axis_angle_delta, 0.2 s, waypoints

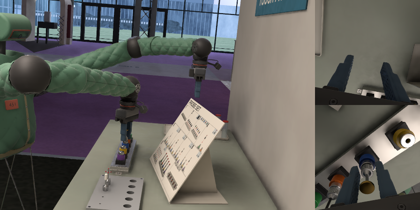R 667 25 925, 0 0 -100, -11 -99 0, 27. L 873 329 1092, 0 0 -100, 30 -95 0, 46. Base. Camera 1301 -1466 1375, -32 93 -19, 94 34 8

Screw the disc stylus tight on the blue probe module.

right position: 0.0 0.0 0.0; rotation: -0.31 0.73 0.61 0.1
left position: 0.0 0.0 0.0
